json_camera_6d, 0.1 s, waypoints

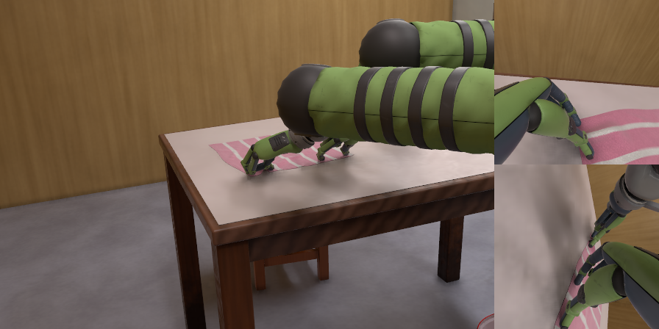R 220 -26 1344, -19 50 84, -92 22 -34, 33, tips 15 6 146, 15 75 144, 6 34 79. L 34 11 1282, -19 50 85, 92 -21 33, 20, tips 18 -13 147, 16 -62 142, 6 -34 78. Camera 452, -7 -94 -33
{"right": {"position": [0.220, -0.026, 1.344], "rotation": [0.352, 0.837, -0.419, -0.916, 0.218, -0.336], "gripper": 0.033, "thumb": [0.015, 0.006, 0.146], "index": [0.015, 0.075, 0.144], "middle": [0.006, 0.034, 0.079]}, "left": {"position": [0.034, 0.011, 1.282], "rotation": [-0.339, -0.842, 0.419, 0.922, -0.209, 0.326], "gripper": 0.020, "thumb": [0.018, -0.013, 0.147], "index": [0.016, -0.062, 0.142], "middle": [0.006, -0.034, 0.078]}}

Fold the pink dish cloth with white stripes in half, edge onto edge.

{"right": {"position": [0.220, -0.024, 1.345], "rotation": [0.355, 0.828, -0.435, -0.918, 0.222, -0.328], "gripper": 0.031, "thumb": [0.014, 0.009, 0.146], "index": [0.016, 0.071, 0.144], "middle": [0.006, 0.033, 0.080]}, "left": {"position": [0.034, 0.018, 1.283], "rotation": [-0.340, -0.838, 0.427, 0.922, -0.209, 0.326], "gripper": 0.016, "thumb": [0.015, -0.021, 0.147], "index": [0.016, -0.062, 0.142], "middle": [0.006, -0.034, 0.079]}}
